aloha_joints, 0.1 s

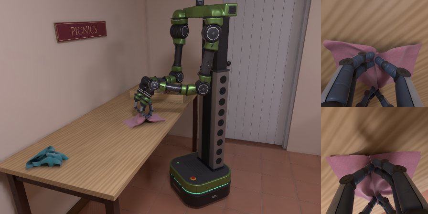R joints -22 2 99 -13 -63 -159, 515 -68 57, 0 1 -100, -100 -5 0, 0, tips 0 -9 145, 12 4 146, -12 4 147. L joints -25 2 99 -15 -64 -156, 510 53 58, 0 0 -100, 100 -5 0, 0, tips 0 9 144, 12 -8 145, -12 -5 146. Torso joints 708. Base. Camera 1087 1612 726, -38 -86 -34, -91 41 -3
[-0.429, 0.036, 1.721, -0.269, -1.111, -2.722, 0.00, 0.000, 0.009, 0.144, 0.012, -0.008, 0.145, -0.012, -0.005, 0.146, -0.386, 0.030, 1.725, -0.233, -1.096, -2.770, 0.00, 0.000, -0.009, 0.145, 0.012, 0.004, 0.146, -0.012, 0.004, 0.147, 0.708, 0.000, 0.000, 0.000]

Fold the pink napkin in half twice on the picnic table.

[-0.429, 0.034, 1.728, -0.270, -1.118, -2.724, 0.00, 0.000, -0.003, 0.139, 0.012, -0.001, 0.142, -0.012, 0.005, 0.141, -0.384, 0.031, 1.728, -0.233, -1.101, -2.772, 0.00, 0.000, 0.007, 0.138, 0.012, -0.007, 0.141, -0.012, -0.009, 0.141, 0.708, 0.000, 0.000, 0.001]
